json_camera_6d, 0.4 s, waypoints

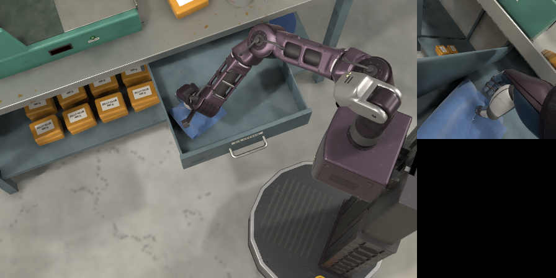R -69 -109 1959, 3 31 95, -63 -74 26, 32, tips 12 17 104, 18 62 105, 4 62 105, -10 62 102, -23 64 92. Camera 2571, -3 -31 -95
{"arm": {"position": [-0.069, -0.109, 1.959], "rotation": [-0.780, 0.603, -0.169, -0.626, -0.737, 0.256], "gripper": 0.032, "thumb": [0.012, 0.017, 0.104], "index": [0.018, 0.062, 0.105], "middle": [0.004, 0.062, 0.105], "ring": [-0.010, 0.062, 0.102], "little": [-0.023, 0.064, 0.092]}}

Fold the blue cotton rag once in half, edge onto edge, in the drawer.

{"arm": {"position": [-0.031, -0.126, 1.930], "rotation": [-0.778, 0.605, -0.171, -0.628, -0.735, 0.255], "gripper": 0.039, "thumb": [0.013, 0.013, 0.104], "index": [0.018, 0.065, 0.105], "middle": [0.004, 0.065, 0.105], "ring": [-0.010, 0.066, 0.102], "little": [-0.023, 0.068, 0.092]}}
